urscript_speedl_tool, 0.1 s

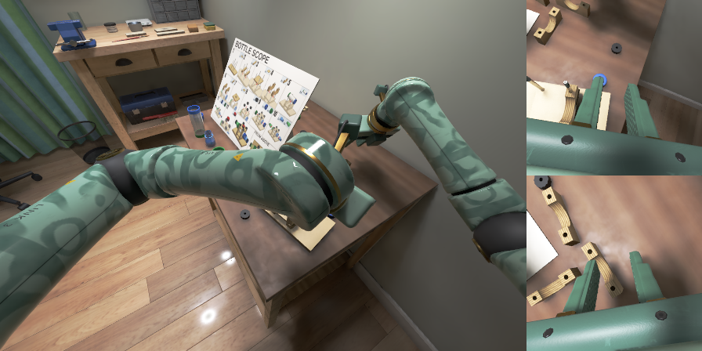R 272 380 480, -10 88 46, 99 3 14, 36. L 146 294 224, 52 71 47, 66 2 -75, 26. Base. Head 3 48. Camera 1218, 0 74 67, 100 0 0

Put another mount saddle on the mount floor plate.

speedl(in_tool([0.072, -0.150, 0.085, 0.12, -0.09, -0.46]), a=5) # right
rq_move(172) # right
speedl(in_tool([0.000, 0.000, 0.000, 0.00, 0.00, 0.00]), a=5) # left
rq_move(196) # left
set_base([0.000, 0.000, 0.00])
set_head([0.00, 0.00])
